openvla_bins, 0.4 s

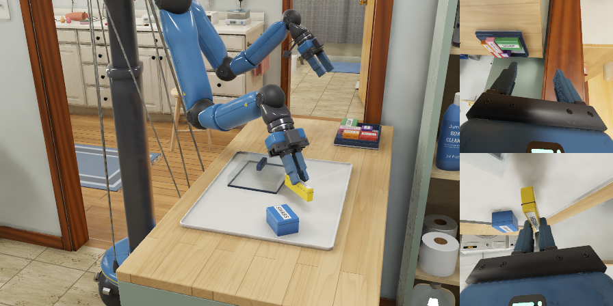R 172 62 1210, 29 92 -27, 91 -18 38, 16. L 347 -302 1779, 55 83 -3, 55 -34 77, 70. Base. Camera 611, -2 -92 -39

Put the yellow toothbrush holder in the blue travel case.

161 96 161 126 75 106 0 128 128 128 128 128 128 190 128 128 128
